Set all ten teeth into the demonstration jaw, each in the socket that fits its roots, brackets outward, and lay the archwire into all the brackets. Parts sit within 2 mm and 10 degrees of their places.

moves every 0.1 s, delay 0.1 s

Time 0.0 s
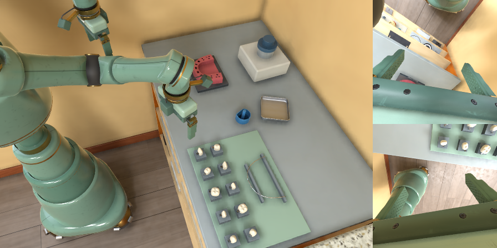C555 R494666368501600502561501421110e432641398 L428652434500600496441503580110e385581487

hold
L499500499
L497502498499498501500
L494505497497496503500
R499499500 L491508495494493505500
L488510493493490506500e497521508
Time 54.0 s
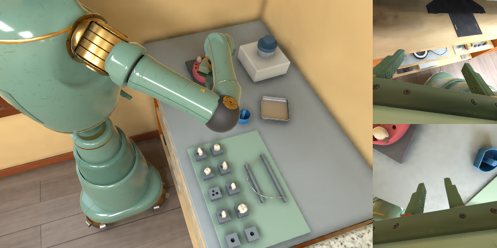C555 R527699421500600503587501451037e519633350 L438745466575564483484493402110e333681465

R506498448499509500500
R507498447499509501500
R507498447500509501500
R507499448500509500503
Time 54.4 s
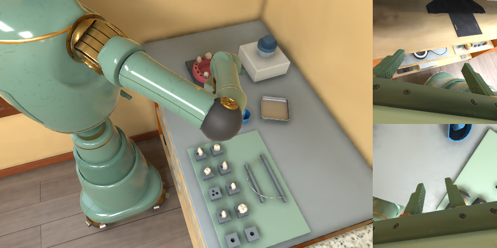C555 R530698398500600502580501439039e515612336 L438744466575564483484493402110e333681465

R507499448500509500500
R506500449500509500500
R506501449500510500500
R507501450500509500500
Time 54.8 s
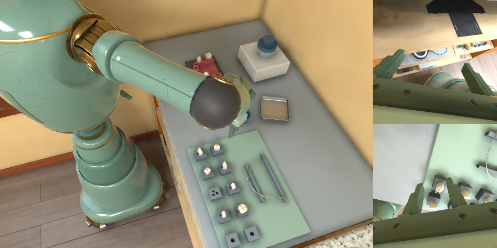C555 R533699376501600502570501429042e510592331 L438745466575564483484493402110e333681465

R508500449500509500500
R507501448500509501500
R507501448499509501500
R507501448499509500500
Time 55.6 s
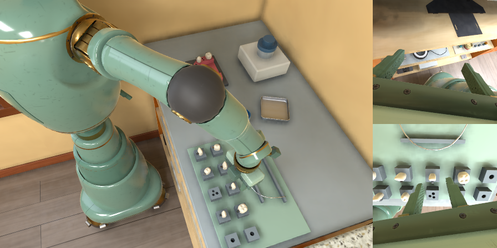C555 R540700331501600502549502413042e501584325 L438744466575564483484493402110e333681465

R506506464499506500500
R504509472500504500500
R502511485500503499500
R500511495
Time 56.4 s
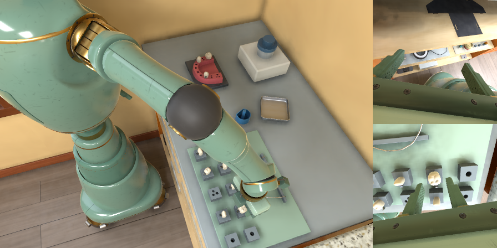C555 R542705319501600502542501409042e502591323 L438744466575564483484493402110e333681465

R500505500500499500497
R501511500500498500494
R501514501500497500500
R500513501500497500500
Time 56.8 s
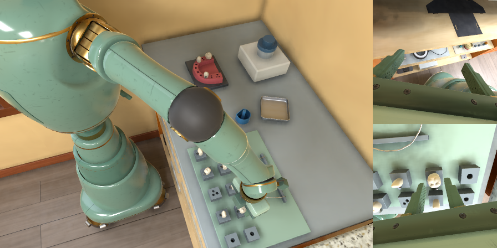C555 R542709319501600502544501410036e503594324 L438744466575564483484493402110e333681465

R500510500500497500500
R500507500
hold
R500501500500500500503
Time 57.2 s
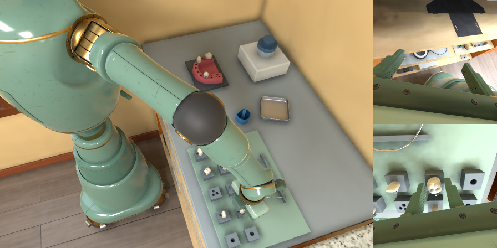C555 R542713319501600502547501412036e504597324 L438744466575564483484493402110e333681465

hold
R500499500500500500463
hold
hold
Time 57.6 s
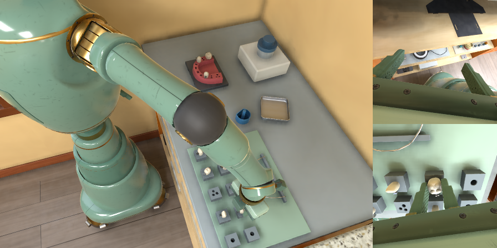C555 R543713319501600502547501412024e504597324 L438744466575564483484493402110e333681465

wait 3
R500496500
R499492500
R499487500
R500484500
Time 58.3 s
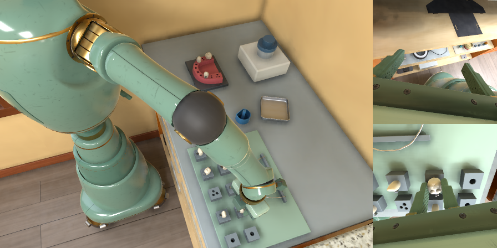C555 R542710319501600502547501412024e503594324 L438744466575564483484493402110e333681465

R500483500
R500486500
R500492501
R500497500
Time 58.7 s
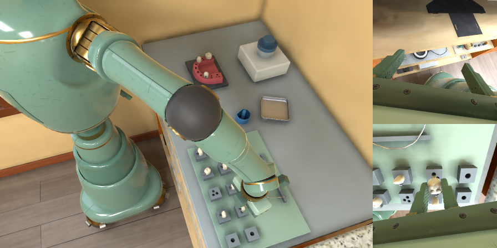C555 R543704319501600502547501412024e501590323 L438744466575564483484493402110e333681465

hold
hold
R499495501
R499489503500499500500
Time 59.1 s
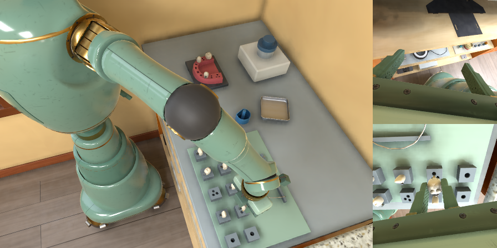C555 R543703319501600502547501412024e501590323 L438744466575564483484493402110e333681465

R499485509500497500500
R498483516500495500500
R498486527500493500500
R498490536500491500500
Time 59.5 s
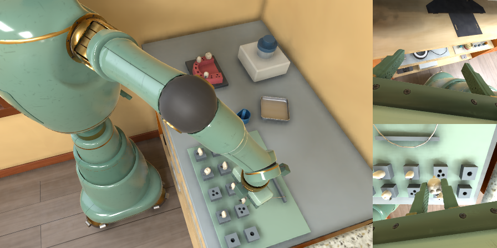C555 R542697326501600502553501415024e499584324 L438744466575564483484493402110e333681465

R498495544500489500500
R498497548501488500500
R497499550501488500500e509503506
R496499550500488500500
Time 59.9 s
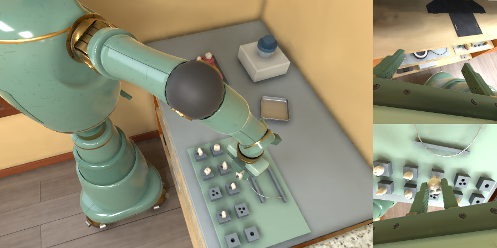C555 R541695346501600502567501426024e503582328 L438745466575564483484493402110e333681465

R497498551500487500500
R496496550501487500500
R497497550501487500500
R497498549500487500500
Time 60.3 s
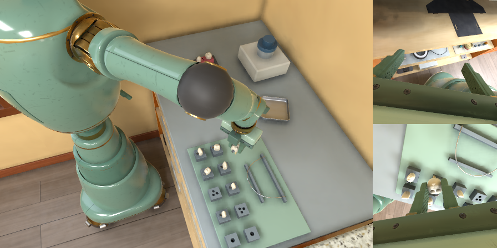C555 R539694369500600502580501440024e508587330 L438745466575564483484493402110e333681465

R498499548500487500500
R498499548501488500500
R498500548501488500500
R498501549500487500500
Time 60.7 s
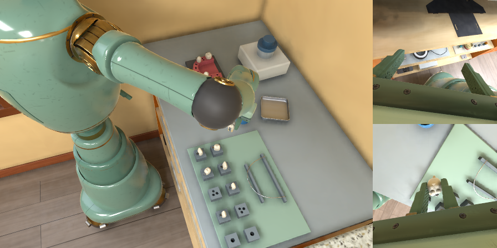C555 R538694390500600502590501457024e513601333 L438744466575564483484493402110e333681465

R498501550500487500500
R498501550500487500500
R498501549500487499500
R498502550500487499500
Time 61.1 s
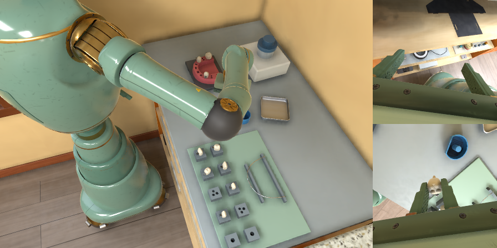C555 R537694412499600502597502475024e517626343 L438745466575564483484493402110e333681465

R498501550500488499500
R498501550500487500500
R497501549500487500500
R497501549500487499500
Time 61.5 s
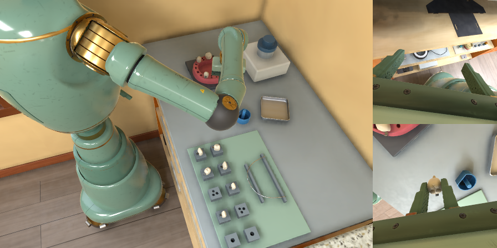C555 R536695434498600502600502494024e520641363 L438745466575564483484493402110e333681465

R497502547501488499500
R497504544501489499500
R497507538501490500500
R498509531500492500500
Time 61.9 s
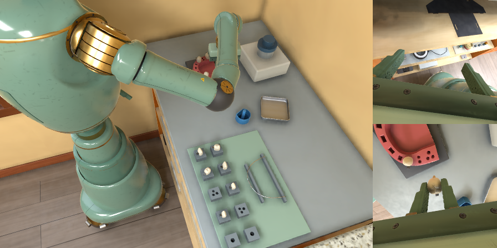C555 R534697454498600502599502512024e519647382 L438745466575564483484493402110e333681465

R498512521500494499500
R498513512501496499500
R499511505
R500508501
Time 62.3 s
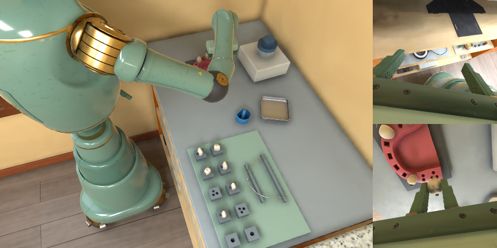C555 R533702461499600502598501518024e517650389 L438745466575564483484493402110e333681465

R500504499500500500500
hold
hold
hold
R499503500
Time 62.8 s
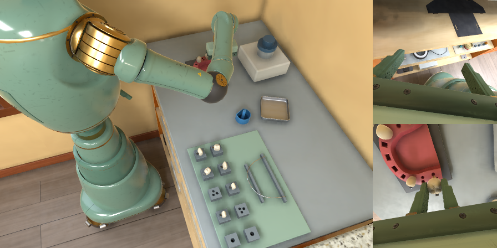C555 R533703460499600502598501518024e517650389 L438744466575564483484493402110e333681465

R499506500
R499507499
R500508499
R500509500
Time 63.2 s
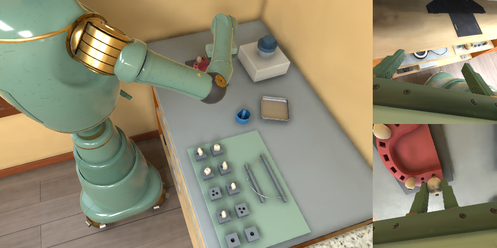C555 R533706460499600502598501518024e516651389 L438744466575564483484493402110e333681465

R500509499
R500508499
R500506499
R500504499
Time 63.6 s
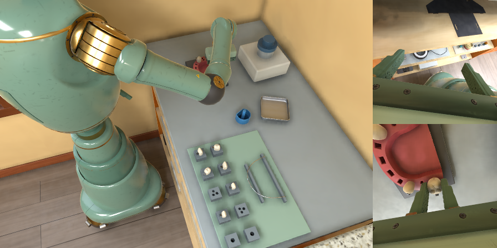C555 R533709461498600502598501518024e515653389 L438745466575564483484493402110e333681465

R500503499
R500502499
hold
hold
R500500499499500500515
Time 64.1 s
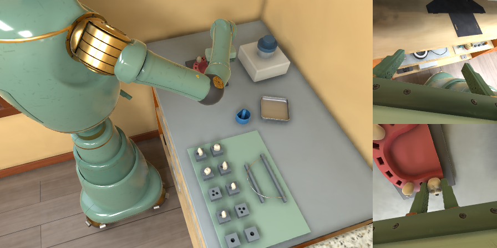C555 R533710461499600502598501518024e514653389 L438745466575564483484493402110e333681465

R500500499499500500511
hold
R500500500
hold
hold
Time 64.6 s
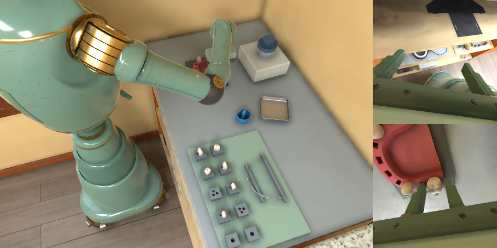C555 R533711460499600501598501518035e514653389 L438744466575564483484493402110e333681465

hold
R500494500
R500487499
R500481496500501500500
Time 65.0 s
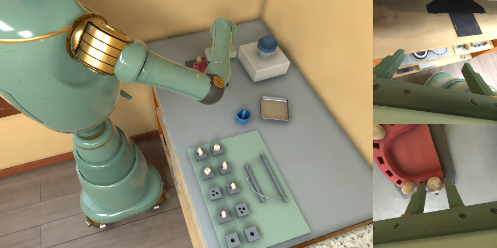C555 R533708460499600501598501518035e515652389 L438745466575564483484493402110e333681465

R499478491500504500500
R499481480500509500500
R499486469500513500500
R499492462500516501500
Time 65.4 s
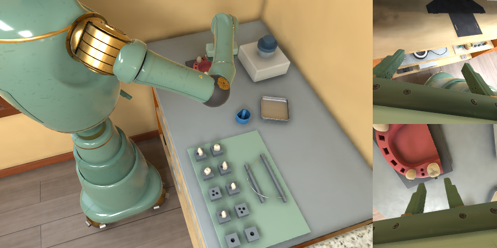C555 R533700452500600502600500506035e518648380 L438745466575564483484493402110e333681465

R499496459500517501500
R499499457500518501500
R498499457499518500500
R498499458499518500500
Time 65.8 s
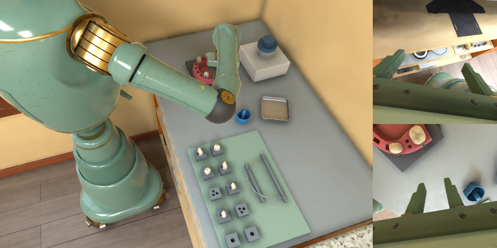C555 R533699434500600502598500480035e519641362 L438744466575564483484493402110e333681465

R498498459500518501500
R499498458500518501500
R500498457500518501500
R499499458500518500500
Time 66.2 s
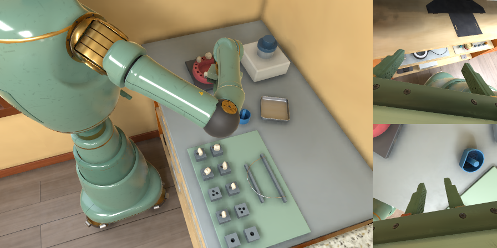C555 R533698415500600503589501454035e518629346 L438744466575564483484493402110e333681465

R498499459499517500500
R498498458499517501500
R499498458500518501500
R499499457500518500500
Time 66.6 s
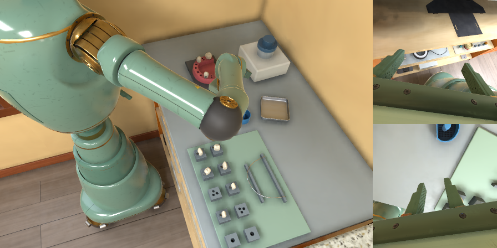C555 R533698396501600502573501432035e515610335 L438744466575564483484493402110e333681465

R499500458500517500500
R499501459500517500500
R500502460500518501500
R499502459500518501500
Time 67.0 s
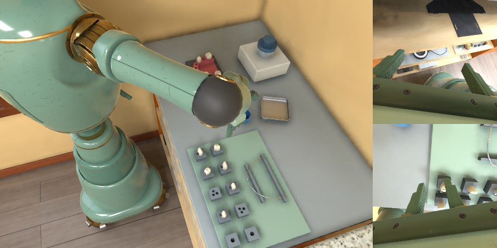C555 R532698378501600502552501415035e511593333 L438744466575564483484493402110e333681465

R499502459500518500500
R499502461500517500500
R498504465500515500500
R498507471500512500500
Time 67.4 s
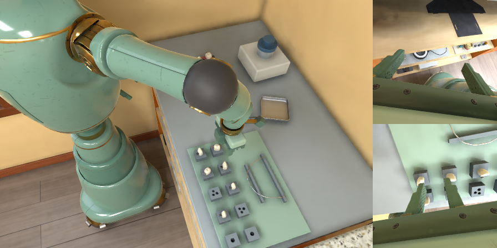C555 R532700361502600502529501404035e508584332 L438744466575564483484493402110e333681465

R499509478500509500500
R499511488499505500500
R499512496499502500500
R499508500
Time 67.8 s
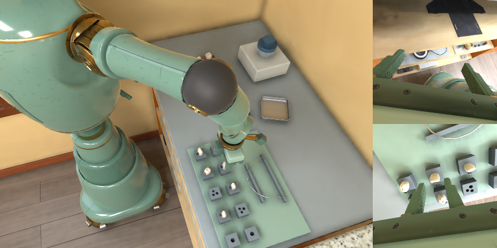C555 R531704354502600501520501402035e508586332 L438744466575564483484493402110e333681465

hold
R499500500
hold
R500501500500500500503
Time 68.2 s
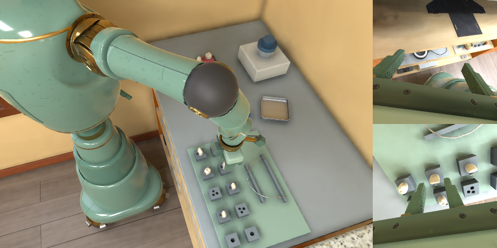C555 R531705354502600501520501402035e509587332 L438744466575564483484493402110e333681465

R500505500500501500500
R500509500500502500494
R499512500500503500500
R500513500500503500500
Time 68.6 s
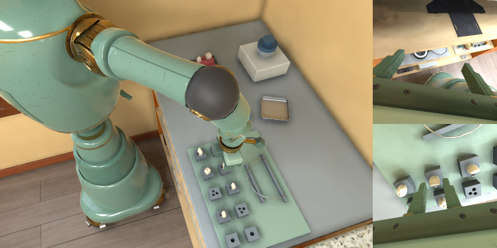C555 R531709354502600501518501402030e510590332 L438744466575564483484493402110e333681465

R500511500500503500500
R500506500
R500503499
R500500499500500500503
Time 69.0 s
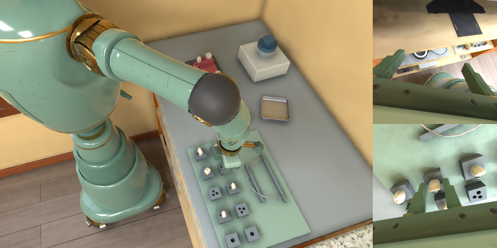C555 R531712354501600501515501401030e511593332 L438744466575564483484493402110e333681465

hold
R500499500500500500496
R500500500500500500467
hold
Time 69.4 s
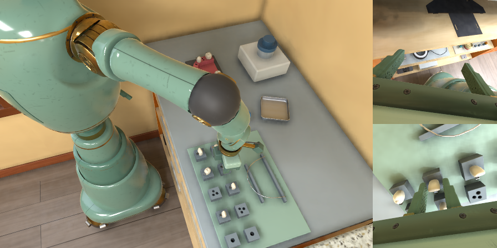C555 R531712354501600501515501401020e511593332 L438744466575564483484493402110e333681465

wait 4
R500496500
R500492500
R500487500
R499484500
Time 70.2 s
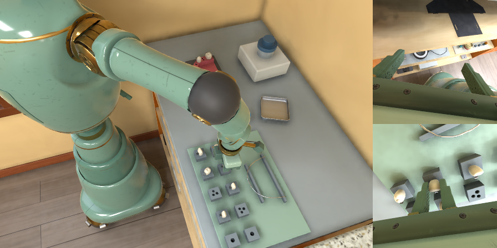C555 R531710354501600501515501401020e510590332 L438744466575564483484493402110e333681465

R499484500
R500487500
R500493501
hold
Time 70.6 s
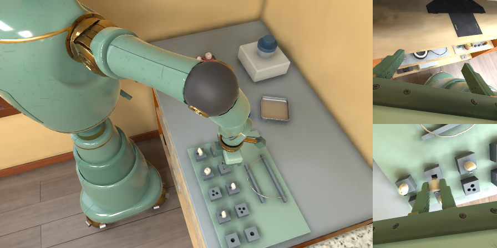C555 R531704354501600501515501401020e508585332 L438744466575564483484493402110e333681465

hold
hold
R500494500
R500488502
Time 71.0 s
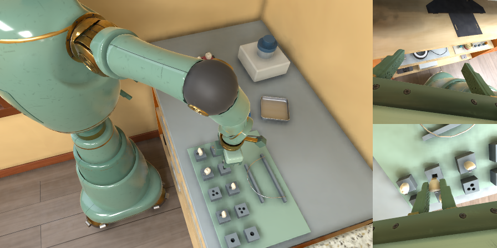C555 R531703354501600501515501401020e508585332 L438745466575564483484493402110e333681465

R499484508
R498483516
R497486526499500500500e499498501
R497490535
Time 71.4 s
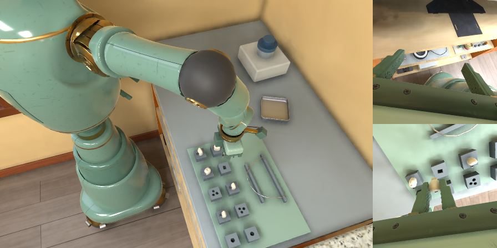C555 R530696361502600500515500401020e507581333 L438744466575564483484493402110e333681465

R497494543
R496497547500501500500
R494498548
R495498548
